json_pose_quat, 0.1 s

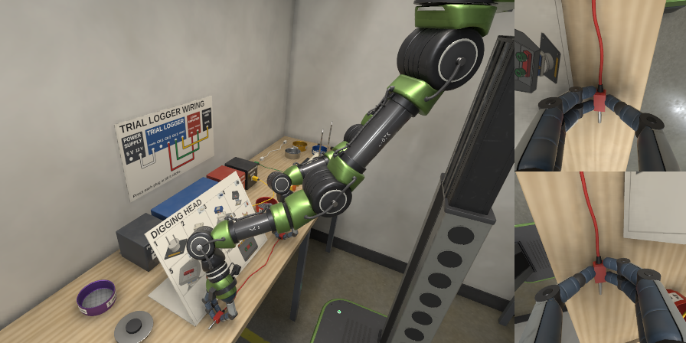R 420 135 22, 19 -6 -98, 98 -5 19, 10, tips 0 -14 144, 12 12 146, -12 12 146. L 442 540 21, 5 4 -100, -99 15 -5, 10, tips 0 13 144, 12 -14 146, -12 -13 146. Base. Camera 128 976 766, 39 -79 -47, -89 -46 4
{"right": {"position": [0.420, 0.135, 0.022], "rotation": [0.086, 0.723, 0.684, 0.048], "gripper": 0.010, "thumb": [0.000, -0.014, 0.144], "index": [0.012, 0.012, 0.146], "middle": [-0.012, 0.012, 0.146]}, "left": {"position": [0.442, 0.540, 0.021], "rotation": [0.033, -0.653, 0.757, -0.002], "gripper": 0.010, "thumb": [0.000, 0.013, 0.144], "index": [0.012, -0.014, 0.146], "middle": [-0.012, -0.013, 0.146]}, "base": [0.000, 0.000, 0.000]}

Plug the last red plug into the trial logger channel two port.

{"right": {"position": [0.419, 0.138, 0.044], "rotation": [0.088, 0.720, 0.686, 0.052], "gripper": 0.000, "thumb": [0.000, 0.004, 0.135], "index": [0.012, -0.004, 0.138], "middle": [-0.012, -0.003, 0.139]}, "left": {"position": [0.441, 0.533, 0.042], "rotation": [0.037, -0.650, 0.759, -0.004], "gripper": 0.000, "thumb": [0.000, -0.006, 0.135], "index": [0.012, 0.002, 0.139], "middle": [-0.012, 0.004, 0.138]}}
